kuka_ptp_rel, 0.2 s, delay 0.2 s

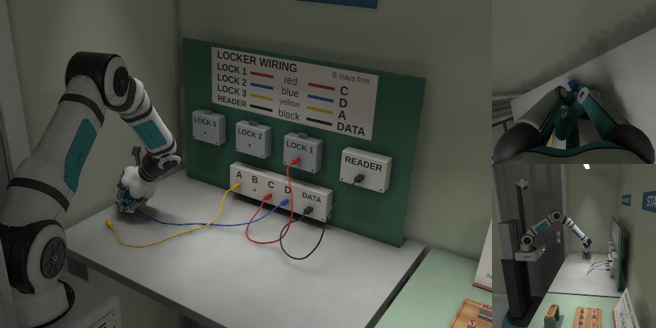R joints -16 47 91 59 50 59, 611 332 29, -5 66 -75, 6 -74 -67, 16, tips 0 20 122, -21 6 83, 11 7 142, -11 8 142, 11 14 100. Torso joints 613. Base. Camera -394 -711 788, 77 48 -41, 53 -85 1

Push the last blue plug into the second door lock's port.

PTP_REL {A1 1.50, A2 -5.69, A3 7.64, A4 8.98, A5 -7.47, A6 -3.13}
GRIP(0.5)
